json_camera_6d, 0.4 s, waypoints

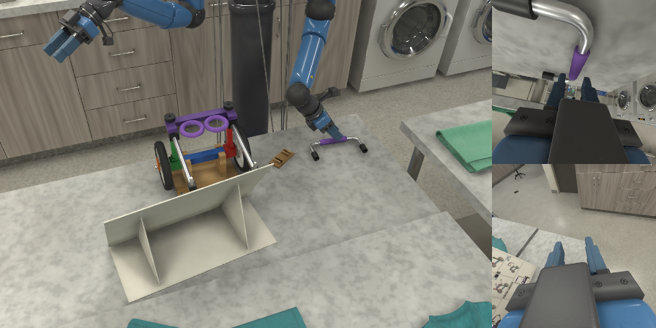R -505 -293 1265, -61 77 -20, -74 -46 49, 40. L 302 -104 1614, 64 49 59, -23 -61 76, 30. Base. Camera 1062, 0 -73 -68
{"right": {"position": [-0.505, -0.293, 1.265], "rotation": [-0.284, -0.450, -0.847, -0.739, -0.460, 0.492], "gripper": 0.040}, "left": {"position": [0.302, -0.104, 1.614], "rotation": [-0.735, 0.618, 0.279, -0.229, -0.614, 0.755], "gripper": 0.030}, "base": [0.000, 0.000, 0.000]}

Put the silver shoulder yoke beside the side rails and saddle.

{"right": {"position": [-0.505, -0.293, 1.265], "rotation": [-0.284, -0.450, -0.847, -0.739, -0.460, 0.492], "gripper": 0.040}, "left": {"position": [0.301, -0.092, 1.625], "rotation": [-0.746, 0.604, 0.281, -0.220, -0.622, 0.752], "gripper": 0.031}, "base": [0.000, -0.001, -0.001]}
